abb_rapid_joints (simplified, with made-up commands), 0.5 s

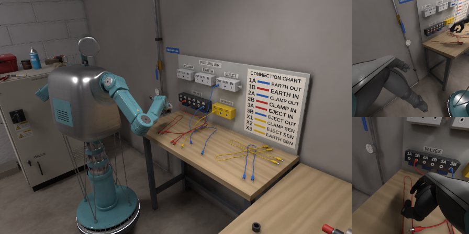R joints -23 51 17 132 53 -52 48, 389 -304 114, 12 53 -84, 97 -24 -1, 11, tips 18 28 106, 18 65 108, 6 43 74. L joints -20 54 48 128 101 -86 1, 307 350 230, -17 -38 -91, -91 42 0, 96, tips 15 12 123, 21 -106 124, 4 -106 125. Torso joints 318. Base. Camera -813 -1308 790, 73 55 -41, 58 -81 -6
T_ROB_R: MoveAbsJ [-22.8,51.3,16.7,131.7,52.6,-51.8,48.2], v10, fine, tool0;
T_ROB_R: g_MoveTo 10.9;
T_ROB_R: Set_thumb [17.6,28.4,105.9];
T_ROB_R: Set_index [18.0,65.3,107.6];
T_ROB_R: Set_middle [6.1,43.3,74.5];
T_ROB_L: MoveAbsJ [-20.3,54.1,48.4,128.1,100.7,-86.4,1.2], v10, fine, tool0;
T_ROB_L: g_MoveTo 96.0;
T_ROB_L: Set_thumb [15.2,12.0,123.1];
T_ROB_L: Set_index [21.2,-105.7,124.2];
T_ROB_L: Set_middle [4.1,-106.2,125.3];
Set_torso [317.9];
Set_base [0.0,0.0,0.0];

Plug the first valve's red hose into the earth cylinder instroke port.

T_ROB_R: MoveAbsJ [-35.7,58.5,24.4,125.9,83.6,-43.9,12.3], v150, fine, tool0;
T_ROB_R: g_MoveTo 10.8;
T_ROB_R: Set_thumb [17.6,28.2,105.9];
T_ROB_R: Set_index [18.0,65.3,107.5];
T_ROB_R: Set_middle [6.1,43.4,73.8];
